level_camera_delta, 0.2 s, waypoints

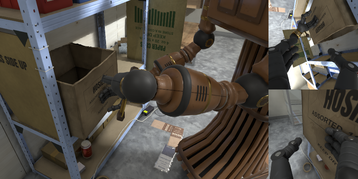R -129 598 752, -82 27 -50, -55 -17 82, 59, tips 0 -39 145, 23 38 147, 0 38 147, -23 38 147. L -41 363 550, -22 53 82, -92 -39 0, 76, tips 0 48 145, 23 -47 147, 0 -46 147, -23 -45 147. Camera 1204, 0 57 82, 100 0 0

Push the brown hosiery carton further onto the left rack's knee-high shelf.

R472500514500500500501t500500500i500501500m500501500r500502500 L534506485500494499501t500500500i500501500m500499500r500500500
